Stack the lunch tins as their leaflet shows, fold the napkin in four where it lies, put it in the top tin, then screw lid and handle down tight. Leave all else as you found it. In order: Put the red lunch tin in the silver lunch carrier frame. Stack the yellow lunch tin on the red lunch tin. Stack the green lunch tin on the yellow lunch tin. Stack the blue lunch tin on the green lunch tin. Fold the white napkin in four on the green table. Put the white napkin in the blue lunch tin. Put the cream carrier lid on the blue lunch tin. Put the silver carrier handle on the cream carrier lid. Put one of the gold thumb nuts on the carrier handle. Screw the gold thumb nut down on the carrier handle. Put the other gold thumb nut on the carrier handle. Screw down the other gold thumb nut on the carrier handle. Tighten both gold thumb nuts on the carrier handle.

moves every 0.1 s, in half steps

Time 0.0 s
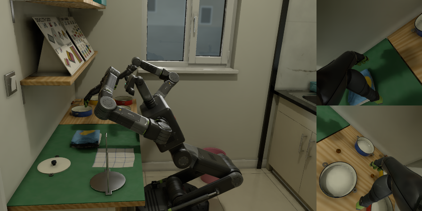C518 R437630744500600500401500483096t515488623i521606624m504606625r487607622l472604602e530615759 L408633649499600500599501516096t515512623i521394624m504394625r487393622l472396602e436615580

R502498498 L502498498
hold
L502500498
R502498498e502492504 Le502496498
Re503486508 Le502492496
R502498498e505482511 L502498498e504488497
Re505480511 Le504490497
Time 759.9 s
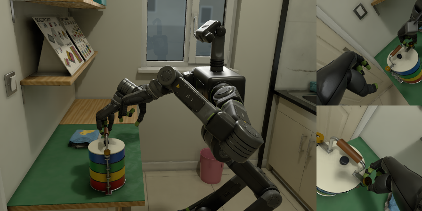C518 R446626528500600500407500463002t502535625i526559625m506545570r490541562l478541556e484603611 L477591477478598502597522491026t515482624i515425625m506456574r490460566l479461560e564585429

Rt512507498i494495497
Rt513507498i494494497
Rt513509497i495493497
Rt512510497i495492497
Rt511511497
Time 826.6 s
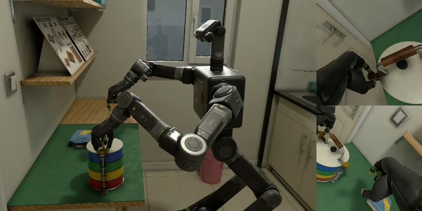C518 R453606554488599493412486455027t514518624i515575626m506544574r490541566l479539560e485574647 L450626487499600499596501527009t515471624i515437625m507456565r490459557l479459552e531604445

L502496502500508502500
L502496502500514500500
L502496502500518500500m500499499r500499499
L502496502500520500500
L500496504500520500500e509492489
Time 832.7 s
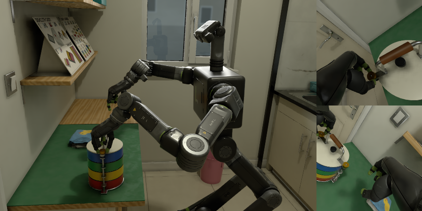C518 R453606554488599493412486455027t514518624i515575626m506544574r490541566l479539560e485573647 L450626487499600499598502520010t514471624i515437625m507456565r490459558l479460553e532604444

hold
hold
Lt503482495m500499499r500499499l500499499
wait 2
L502498500500504500500
L502496502500508500500
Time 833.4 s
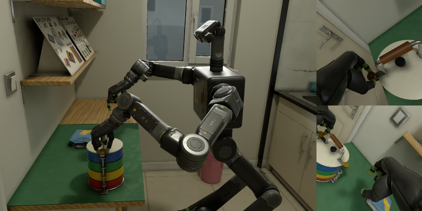C518 R453606554488599493412486455027t514518624i515575626m506544574r490541566l479539560e485573647 L449626487499600499598502518010t515472624i515437625m507455562r490458556l478458551e532604444

L504496502500510500500
L504496502500512500500
L504496502500514500500e509492493
L504496502500514500500
L504496502500516500500
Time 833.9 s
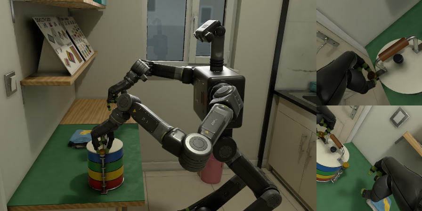C518 R453606554488599493412486455027t514518624i515575626m506544574r490541566l479539560e485573647 L450626487499600499600501506010t517471624i515437625m507455562r490458556l478458551e534603443

R504498502 L503498504500516500500
L502498504500516500500
L502498504500514500500
L503496504500514500500
L503496504500514500500
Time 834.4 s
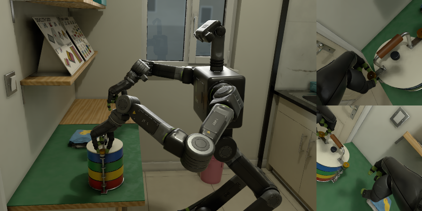C518 R453606554488599493412486455027t514518624i515575626m506544574r490541566l479539560e485573647 L450626487499600499600501493009t517470624i515437625m507455562r490458556l478458551e535602442

L502496504500516500500t499484495r500499499
L502496504502516500500
L503496504502514500500
L504496502500514500500
L502496502500516500500
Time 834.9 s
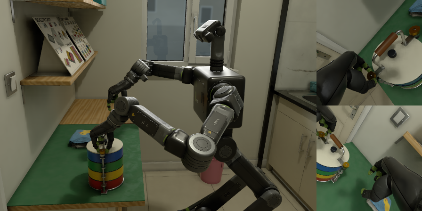C518 R453606554488599493412486455027t514518624i515575626m506544574r490541566l479539560e485573647 L450626487499600500598501480009t518470624i515437625m507455562r490457556l478458551e536602441

L502496502500516500500t497484495
L502496504500516502500
L502496504500514502500
L502496502500514500500
L502496502500514500500
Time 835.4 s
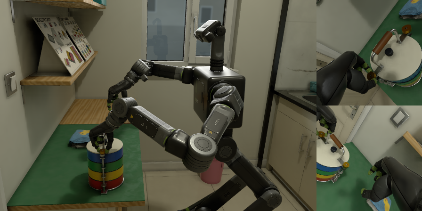C518 R453606554487599493412486455027t514518624i515575626m506544574r490541566l479539560e485573647 L450626487499600500595501468009t518470624i515437625m507455562r490457556l478458551e537602441

L502496502500510500500
hold
hold
Lt496483494
hold
hold
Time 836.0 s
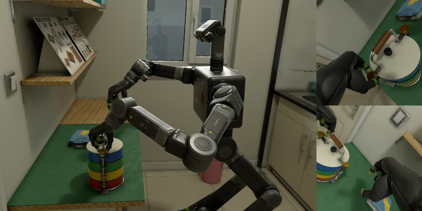C518 R453606554488599493412486455027t514518624i515575626m506544574r490541566l479539560e485573647 L450626487499600501594501465009t517470624i515437625m507455562r490457556l478458551e537602441

hold
hold
hold
Lt495484495
hold
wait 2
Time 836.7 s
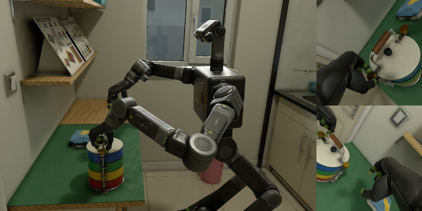C518 R453606554487599493412486455027t514518624i515575626m506544574r490541566l479539560e485573647 L450626487499600501594501465009t516471624i515437625m507455562r490457556l478458551e537602441

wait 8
Lt497489497i502513496
L502496502498496500500t499497499i500503499
L502496500500484500500t500501500i500499500
L500496500500472500500t500501500i500499500
L502496500500466500500t500502500i500498500
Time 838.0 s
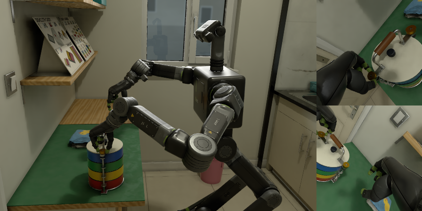C518 R453606554487599493412486455027t514518624i515575626m506544574r490541566l479539560e485573647 L450626487499600500598501478013t516473624i515435625m507455562r490457556l478458551e537602441

L502498502500464500500t500502500i500498500
L502498502500462500500t500503500i500497500
L504500502498462500500m500500501r500500501l500500501
L504498502498462500500i500498500m500501505r500501504l500501504
L502498502500462500500t499501500i500498500m500501506r500503505l501503504e481498510
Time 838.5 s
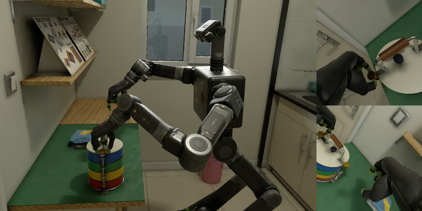C518 R453606554488599493412486455027t514518624i515575626m506544574r490541566l479539560e485573647 L450626487499600500599501512017t516476624i515432625m507456566r490458558l478459553e534603443

L502496502500462500500m500500506r500502506l500501504
L502496500498462500500m499500506r500500504
L502496500498462500500m499500505r500500504l500500502
L500498502500462500500m500501503r500500502
L500498502500462500500m500500502r500500502l500500502
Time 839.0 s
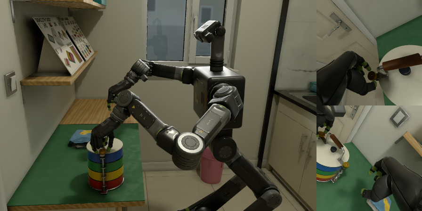C518 R453606554487599493412486455027t514518624i515575626m506544574r490541566l479539560e485573647 L450626486499600500589501545018t515476624i515430625m506457573r490460564l478461557e528604447

L500498502498464500500r500500502l500500502
L502498502498476500500l501501503
hold
hold
hold
R502498502 L500496502
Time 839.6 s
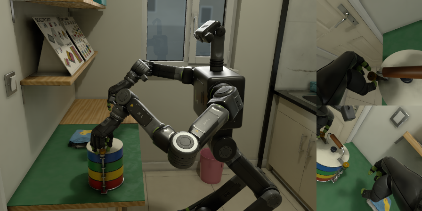C518 R454606554487599493412486455027t514518624i515575626m506544574r490541566l479539560e485573647 L449626486499600499582501557018t515476624i515430625m506457574r490460566l479461560e525605450

hold
hold
hold
Lt500498500i500502500
Lt500496500i500505500
Lt500496500
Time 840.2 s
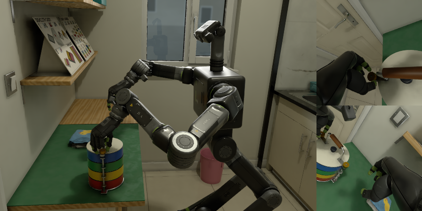C518 R453606554488599493412486455027t514518624i515575626m506544574r490541566l479539560e485573647 L449626486499600499582501557016t515475624i515432625m506457574r490460566l479461560e525605450

Lt500499500i500505500
Lt500501500i500505500
Li500505500
Li500505500
Lt500495499i500505498l500499499
Lt501487497i502512496m500500498r500500497l500499498
Lt502479494i504518492m500500497l500500497
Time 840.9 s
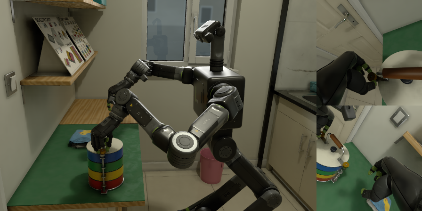C518 R453606554488599493412486455027t514518624i515575626m506544574r490541566l479539560e485573647 L449626486499600499582501557012t515474624i515439625m506456574r490460566l479461559e525605450

Lt502479494i504520492m500500497r500500497l501500497
Lt502479494m500500497r500500497
Lm500500497r500500497l501499498
Lm500500497r500500497l500500498
Lm500500497r500500497l500500498
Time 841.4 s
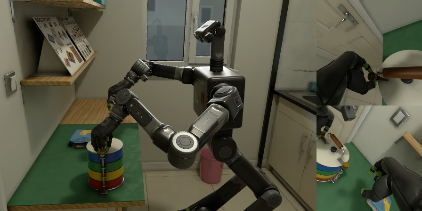C518 R453606554487599493412486455027t514518624i515575626m506544574r490541566l479539560e485573647 L449626486499600499582501557010t515473624i518439625m506456568r490460561l479460555e525605450

hold
Lm500500497r500499497l500499498
hold
Lt502479493m500500497l500499498
Lt503479493m500499498r499499499
hold
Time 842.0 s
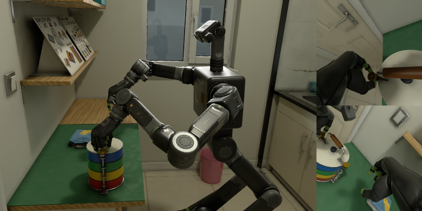C518 R453606554487599493412486455027t514518624i515575626m506544574r490541566l479539560e485573647 L449626486499600499582501557010t515472624i518439625m506456564r491459557l479459552e525605450

hold
L502498502500504500500t503480494r500499499l500499499
L502498502500508500500
L502496504500512500500
L500496504500514500500
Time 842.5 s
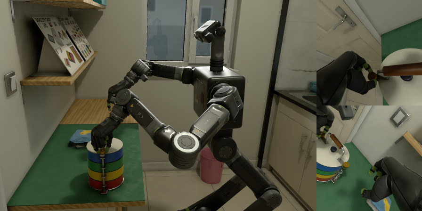C518 R453606554488599493412486455027t514518624i515575626m506544574r490541566l479539560e485573647 L449626486499600499586501552010t517472624i518439625m506455563r490458556l478458551e526604449

L500498504500516500500
L500498504500516502500
L502498504500516502500
L501498506500514500500
L499498506500514500500
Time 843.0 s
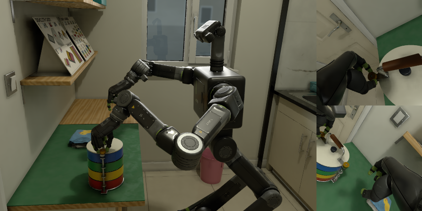C518 R453606554487599493412486455027t514518624i515575626m506544574r490541566l479539560e485573647 L449626486499600499592501540010t518472624i517439625m506455563r490458556l478458551e528604447

L499498506500516500500
L501498506500516500500
L502498504500516500500
L502498504500516500500
L502496504500516500500
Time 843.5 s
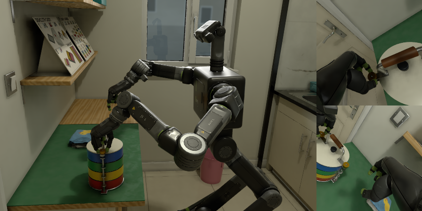C518 R453606554488599493412486455027t514518624i515575626m506544574r490541566l479539560e485573647 L449626486499600499596501528010t519473624i517439625m506455563r490458556l478458551e530604445

L502498504502516500500
L502498504502516500500
L501498506500514502500t499479494r500499500
L501498506500516500500
L501498506500516500500
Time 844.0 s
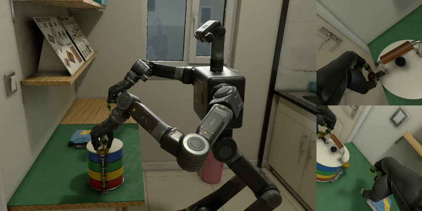C518 R453606554487599493412486455027t514518624i515575626m506544574r490541566l479539560e485573647 L449626487499600500599501515010t519472624i517439625m506455563r490457556l478458551e532603444

L502498504500516500500
L502498504500516500500
L501498506500516500500
L501498506500516500500
L502496504500516500500
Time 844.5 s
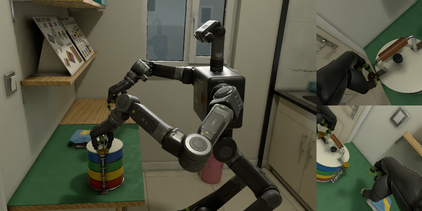C518 R453606554487599493412486455027t514518624i515575626m506544574r490541566l479539560e485573647 L449626487499600500600501502010t519472624i517439625m506455563r490457556l478458550e534603443

L502496504500516500500t498479493e507492493
L502496504500514502500
L502498504500514502500
L502498504500516500500
L502498504500516500500
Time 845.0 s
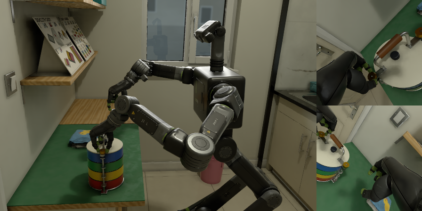C518 R453606554487599493412486455027t514518624i515575626m506544574r490541566l479539560e485573647 L449626487499600500600501490010t518472624i517439625m506455563r490457556l478458550e535602442

L501498506500516500500
L501498506500516500500
L503498504502514500500
L503498504502510500500
L502498504500504500500t497479493i501519493
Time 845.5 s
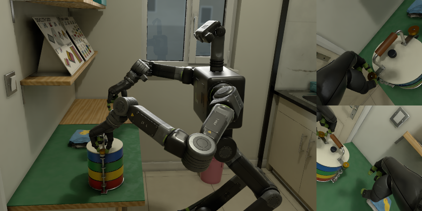C518 R453606554488599493412486455027t514518624i515575626m506544574r490541566l479539560e485573647 L449626487499600500598501479010t518472624i517439625m506455563r490457556l478458550e536602441

hold
hold
hold
hold
L502498502500506500500
L502496502500512500500
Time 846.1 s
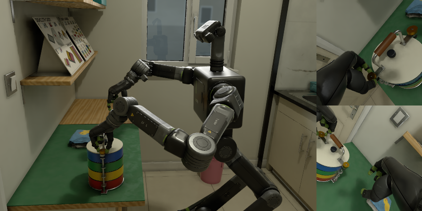C518 R453606554487599493412486455027t514518624i515575626m506544574r490541566l479539560e485573647 L449626487499600500597501476010t517472624i515439625m506455563r490457556l478458550e536602441

L502496504500516500500
L502496504500516500500i504520492
L502498504500516500500
L502498504500514500500
hold
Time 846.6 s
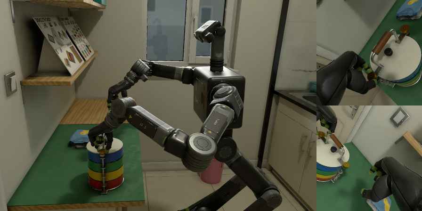C518 R453606554487599493412486455027t514518624i515575626m506544574r490541566l479539560e485573647 L449626487499600500593501464010t517472624i516439625m506455563r490457556l478458550e536602441

L502498504500504500500
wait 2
Lt498484495i502515495
L502498502500498500500t499495499i500505499
L502498502500486500500t500501500i500499500
L502498502500474500500t500501500i500499500
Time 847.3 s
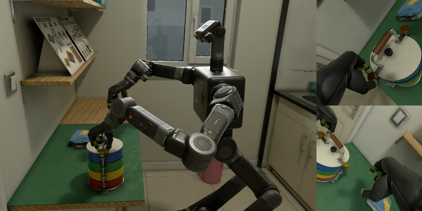C518 R453606554487599493412486455027t514518624i515575626m506544574r490541566l479539560e485573647 L449626487499600501594501465011t517473624i516438625m506455563r490457556l478458550e536602441

L502498502500468500500t500501500i500498500
L502498502498468500500t500502500i500498500
L500498500498466500500t500504500i500494500m500500502r500501501l500501501
L500496500500466500500t499503500m500500504r500500503l501503503
L500496500500466500500t498501500i499496500m500500506r500501504l500501504
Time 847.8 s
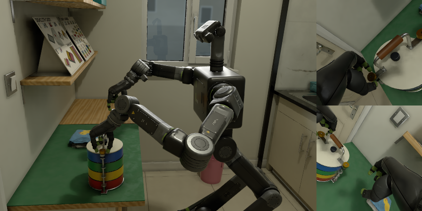C518 R453606554488599493412486455027t514518624i515575626m506544574r490541566l479539560e485573647 L449626487499600500600501496019t517478624i516432625m506455565r490458557l478460552e535602442

L502496500500466500500t499499500m500500506r500503504l500501503
L502498502498466500500m500500505r500502505l500501505
L504498502498466500500t500499500m500500502r500500504l501501504
L502498502500466500500m500500502r500499503l501500504
L502496500500466500500m500500502r500500502
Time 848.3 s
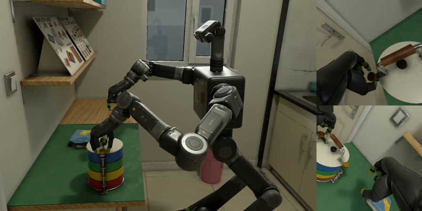C518 R453606554487599493412486455027t514518624i515575626m506544574r490541566l479539560e485573647 L449626487499600500596501526019t516477624i515431625m506456571r490459564l479461558e531604445

L502496500498466500500e480498514
L502498500498468500500t499500500r500501501
L502498502500480500500m500501501
Lr500500501
hold
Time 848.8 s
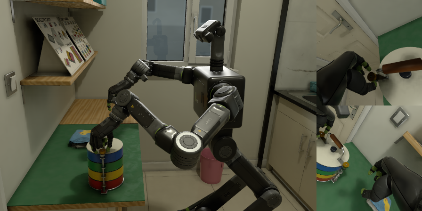C518 R453606554488599493412486455027t514518624i515575626m506544574r490541566l479539560e485573647 L449626486499600500589501546018t515477624i515431625m506457574r490460566l479461559e527604448

hold
L504498502
hold
L504498502
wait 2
Lt500497500i500503500
Lt500495500i500505500
Lt500495500i500505500
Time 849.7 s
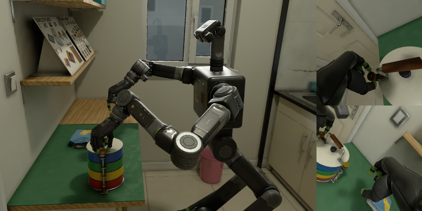C518 R453606554487599493412486455027t514518624i515575626m506544574r490541566l479539560e485573647 L449626487499600500589501546014t515474624i515433626m506457574r490460566l479461559e527604447

Lt500495500i500505500
L502496502t500501500i500505500
Lt500501500
Lt501491498i501508498r500500499l500500499
Lt501482495i502515494m500500497r500500497l500500497
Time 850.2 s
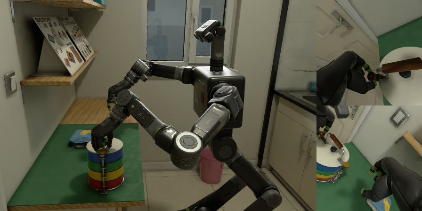C518 R453606554488599493412486455027t514518624i515575626m506544574r490541566l479539560e485573647 L449626487499600500589501546012t515474625i515437626m506457574r490460566l479461559e527604448

Lt502476492i504521491
Lt502478493m500500497r500500497l501500497
Lt502478493m500500497r500500497l501499498
Lm500500497l501499498
Lm500500497r500500497l500500498
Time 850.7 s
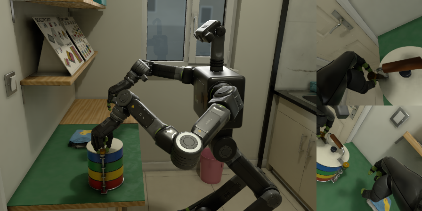C518 R453606554487599493412486455027t514518624i515575626m506544574r490541566l479539560e485573647 L449626486499600500589501546009t516471624i517438625m507457569r490460561l479460555e527604447

hold
Lm500500497r500500497l500500498
hold
Lm500500497r499499498l500499498
hold
hold
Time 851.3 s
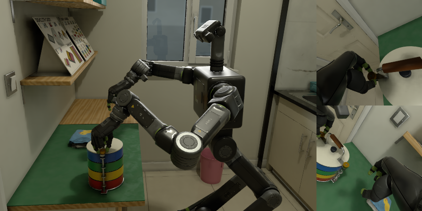C518 R453606554487599493412486455027t514518624i515575626m506544574r490541566l479539560e485573647 L449626487499600500589501546009t516471624i517438625m507456564r490459557l479460552e527604447

L502496504500504500500m500499499r500499499l500499499
L502496502500508500500
L502496502500512500500
L502496504500514502500m500499499r500498499
L502496504500516502500
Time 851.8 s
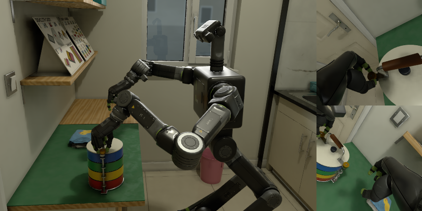C518 R453606554488599493412486455027t514518624i515575626m506544574r490541566l479539560e485573647 L449626487499600500592501540010t516472624i517438625m507455563r490458556l478458551e529604446

L502496504500516500500
L502496504500516500500
L502496504500516500500
L502494504500516500500
L502494504500516500500
